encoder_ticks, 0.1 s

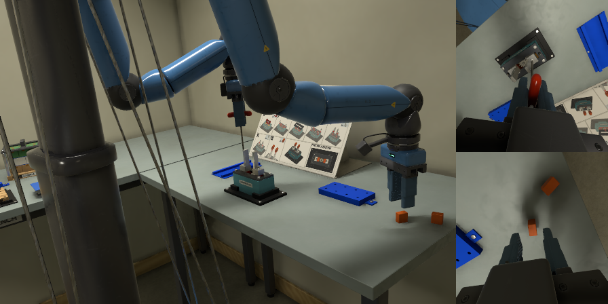R joints 27 8 76 0 -84 6, 435 -394 858, 0 0 -100, -54 -84 0, 34. L joints -26 3 110 0 -113 152, 405 53 1017, 0 -1 -100, 82 57 0, 16. Torso joints 843. Base. Camera -410 -699 1238, 68 68 -27, 68 -72 -10
2352,2134,2915,2049,1095,2119,34,1747,2084,3305,2051,758,3772,16,843,0,0,2048

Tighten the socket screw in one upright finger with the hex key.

2352,2134,2916,2049,1095,2119,34,1747,2084,3304,2051,759,3902,9,843,0,0,2048
